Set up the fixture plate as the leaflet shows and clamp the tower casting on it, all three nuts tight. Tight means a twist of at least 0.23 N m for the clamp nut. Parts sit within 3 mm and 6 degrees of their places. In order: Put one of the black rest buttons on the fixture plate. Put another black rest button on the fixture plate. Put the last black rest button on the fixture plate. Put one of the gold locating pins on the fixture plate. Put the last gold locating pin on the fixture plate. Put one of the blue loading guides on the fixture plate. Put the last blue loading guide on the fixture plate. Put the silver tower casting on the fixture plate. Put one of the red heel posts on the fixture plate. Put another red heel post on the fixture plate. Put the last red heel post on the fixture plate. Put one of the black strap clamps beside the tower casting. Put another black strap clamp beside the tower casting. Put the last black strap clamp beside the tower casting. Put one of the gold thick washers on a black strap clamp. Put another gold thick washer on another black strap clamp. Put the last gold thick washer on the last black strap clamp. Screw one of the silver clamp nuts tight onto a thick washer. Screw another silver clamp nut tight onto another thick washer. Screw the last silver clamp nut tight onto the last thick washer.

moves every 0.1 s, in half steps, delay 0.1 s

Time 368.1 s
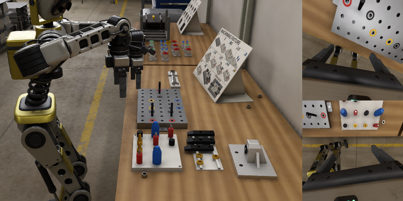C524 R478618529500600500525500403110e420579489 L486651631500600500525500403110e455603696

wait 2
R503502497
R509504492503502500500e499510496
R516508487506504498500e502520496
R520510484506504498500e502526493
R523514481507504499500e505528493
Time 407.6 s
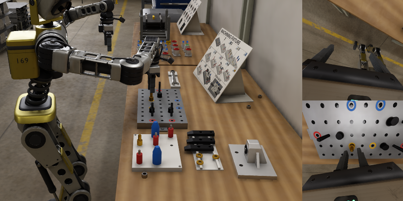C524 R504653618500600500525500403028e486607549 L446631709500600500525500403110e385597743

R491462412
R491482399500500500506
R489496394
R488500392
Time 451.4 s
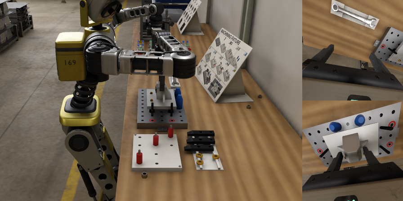C524 R515647610500600500503500400063e531597540 L508632695500600500512500401110e453596737

R500466497
R501454489
R503454475500500500486
R509468444
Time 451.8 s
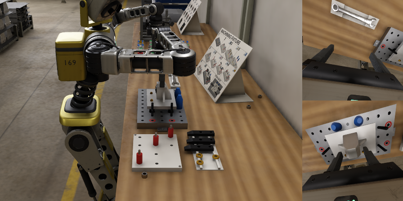C524 R516641609500600500503500400063e531594539 L508632696500600500512500401110e453596737

R512486413500498500489e473496409
R514500396e459500392
R512504400500500500496e452506395
R511504424
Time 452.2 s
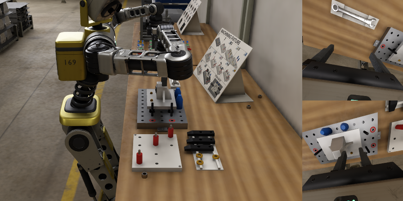C524 R518637592500600500504500400038e525592521 L509631695500600500512500401110e452596737

R507502451
R504502476
hold
R500500500
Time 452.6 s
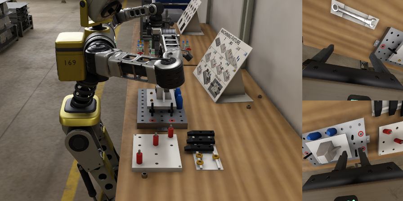C524 R519638581500600501503501400034e519594509 L508631695500600500512500401110e453596737

hold
B498500500
B490500504
B476500512
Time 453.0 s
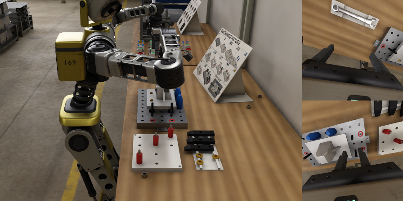C524 R519638581500600500503500400034e518594509 L508632695500600500512500401110e452596736

B461499520
B451499524
R497498500500500500500 B451499524
B459499521
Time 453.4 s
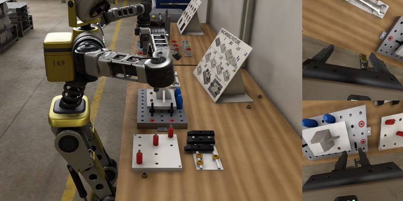C524 R506638583500600500508500400034e509594511 L489632697500600500517500402110e431596735

B473500514
hold
hold
hold
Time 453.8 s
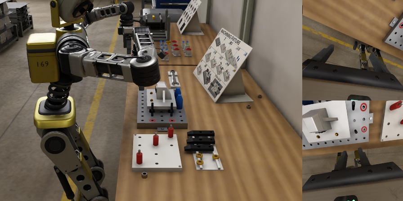C524 R494637584500600500513500401034e500594513 L472631697501600500522500402110e413596733

hold
hold
hold
hold
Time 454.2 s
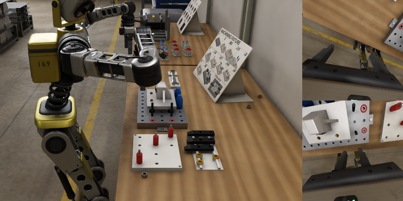C524 R495638584500600500512500401034e501594513 L473631697500600500522500402110e414596733

R505502483
R508504462
R516510433
R521512408
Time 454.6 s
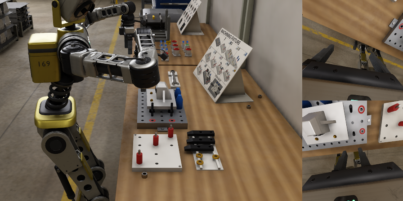C524 R496638580500600500512500401034e498595509 L473632697500600500522500402110e414596733

R526514395
R526514392
R526516392
R528514391
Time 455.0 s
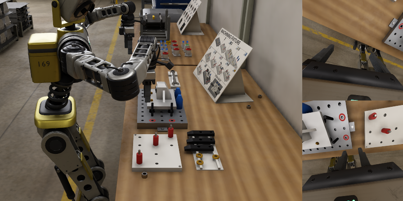C524 R501641559500600501513501401034e481597490 L473631697500600500522500402110e414596733

R526516392
R526518395
R521526408
R516534428
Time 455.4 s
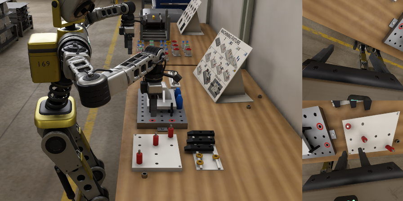C524 R507645536500600501512501401034e462598480 L473631697500600500522500402110e414596733

R510534458
R504530486
R500522500
R500514503
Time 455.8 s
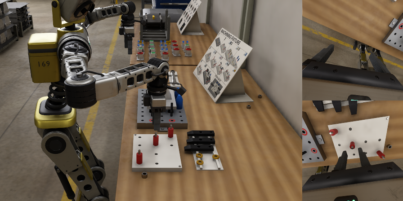C524 R509652526500600500512500401034e455597478 L473631697500600500522500402110e414596733

hold
hold
hold
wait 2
R503500500
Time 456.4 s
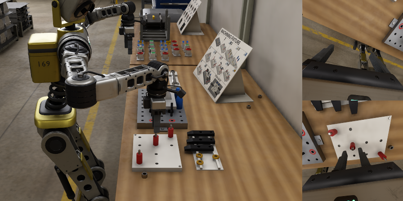C524 R509653526500600500512500401034e456598478 L473631697500600500522500402110e414596733

hold
hold
hold
R502514499
